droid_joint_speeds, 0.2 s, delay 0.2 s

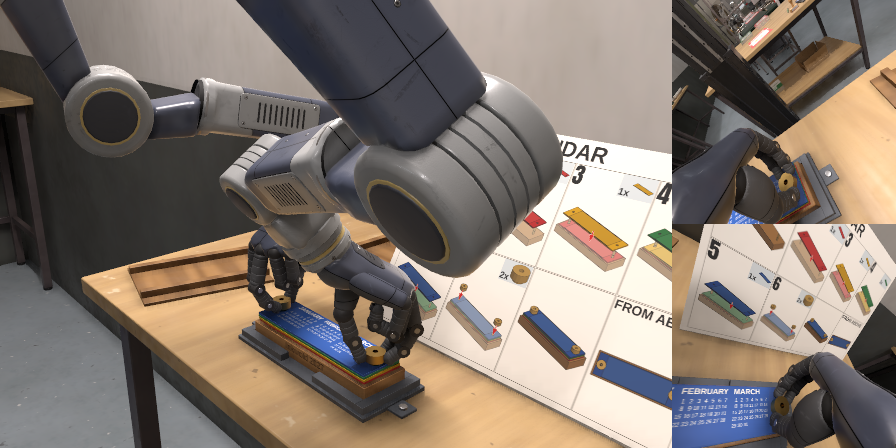R joints 36 34 -118 88 -4 -86 113, 381 -88 55, 0 0 -100, 86 -51 0, 16, tips 14 31 124, 23 61 125, 6 61 125, -10 43 56, -22 42 51. L joints -18 31 -1 47 13 -112 -159, 380 89 57, 0 0 -100, 100 1 0, 15, tips 17 -31 124, 24 -60 125, 5 -62 125, -10 -43 56, -22 -42 51. Torso joints 839. Base. Camera -85 -575 441, 61 72 -33, 76 -65 -1

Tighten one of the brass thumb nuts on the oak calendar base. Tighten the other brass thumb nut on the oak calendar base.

[0.18, 0.30, -0.41, 0.18, 0.04, 0.46, -0.32, 0.79, 0.000, -0.025, 0.001, -0.001, 0.020, 0.000, -0.003, 0.021, 0.000, 0.000, 0.000, 0.000, 0.000, 0.000, 0.000, 0.07, -0.05, 0.25, 0.05, 0.15, 0.09, 0.49, 0.80, 0.002, 0.026, 0.002, -0.002, -0.020, 0.000, 0.000, -0.020, 0.002, 0.000, 0.000, 0.000, 0.000, 0.000, 0.000, 0.000, 0.000, 0.000, 0.00]
